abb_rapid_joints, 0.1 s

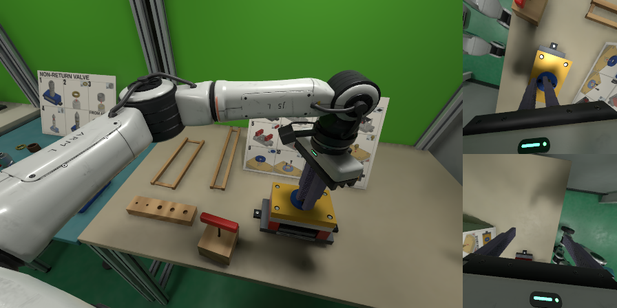R joints 113 56 -98 89 -77 101 -66, 481 -341 224, 0 0 -100, -99 -16 0, 128. L joints 92 5 -86 78 -89 95 -161, 469 -29 130, 0 0 -100, 81 59 0, 18. Torso joints 374. Base. Camera 149 32 503, 71 29 -64, 38 -93 0
T_ROB_R: MoveAbsJ [112.7,56.1,-97.7,89.3,-77.4,101.4,-65.8], vmax, fine, tool0;
T_ROB_R: g_MoveTo 128.0;
T_ROB_L: MoveAbsJ [92.3,5.3,-85.7,77.8,-88.8,95.0,-161.0], vmax, fine, tool0;
T_ROB_L: g_MoveTo 17.8;
Set_torso [374.2];
Set_base [0.0,0.0,0.0];

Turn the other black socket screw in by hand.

T_ROB_L: MoveAbsJ [92.9,5.0,-85.4,76.7,-88.4,95.5,-153.8], vmax, fine, tool0;
